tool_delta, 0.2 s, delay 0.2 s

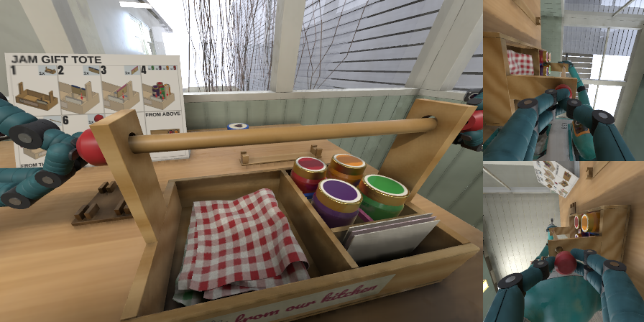R 301 56 210, -97 16 -17, 16 99 3, 19, tips 0 -18 144, 12 18 146, -12 19 146. L -144 57 120, 99 1 17, 1 -100 0, 0, tips 0 0 142, 12 1 144, -12 1 144. Base. Head -10 30. Camera 232, 0 50 87, 100 0 0

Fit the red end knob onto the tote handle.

R494498514518499500485t500527487i500477490m500476489 L500501500t500479484i500518489m500518489 B500500500 E500500
